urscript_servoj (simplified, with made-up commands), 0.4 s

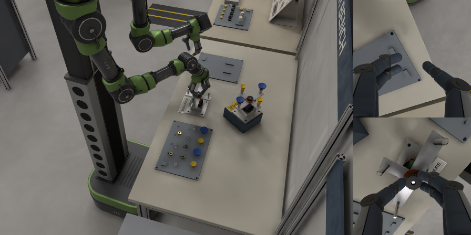R joints -54 8 86 -13 -56 -160, 390 176 121, 0 0 -100, -79 -61 0, 21, tips 0 -19 146, 12 18 147, -12 20 147. L joints 46 -9 104 -40 -105 -81, 246 488 120, 0 0 -100, -89 46 0, 36, tips 0 27 145, 12 -26 147, -12 -26 146. Torso joints 842. Base. Camera 709 -1020 1374, -22 61 -76, 94 35 1
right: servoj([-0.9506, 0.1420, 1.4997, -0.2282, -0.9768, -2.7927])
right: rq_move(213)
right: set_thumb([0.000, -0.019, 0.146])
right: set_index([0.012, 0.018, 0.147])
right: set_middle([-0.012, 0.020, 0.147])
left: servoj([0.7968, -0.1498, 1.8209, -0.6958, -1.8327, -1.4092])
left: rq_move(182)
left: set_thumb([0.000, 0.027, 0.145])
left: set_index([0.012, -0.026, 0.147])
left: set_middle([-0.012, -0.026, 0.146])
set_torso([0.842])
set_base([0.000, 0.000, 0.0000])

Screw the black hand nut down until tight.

right: servoj([-1.0088, 0.1965, 1.4293, -0.5422, -1.1752, -2.2128])
right: rq_move(247)
right: set_thumb([0.000, -0.008, 0.142])
right: set_index([0.012, 0.011, 0.144])
right: set_middle([-0.012, 0.009, 0.144])
left: rq_move(183)
set_base([0.000, 0.000, 0.0002])
